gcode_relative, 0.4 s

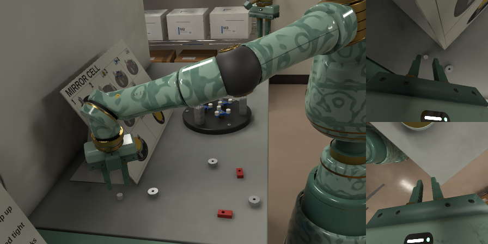R 389 -329 159, 0 0 -100, 95 -31 0, 22. L 486 577 50, 9 -10 -99, -73 -68 0, 30. Base. Camera -18 1125 587, 43 -77 -48, -89 -45 -8

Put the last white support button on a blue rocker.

T2 G91 G1 X0.3 Y0.1 Z-4.8
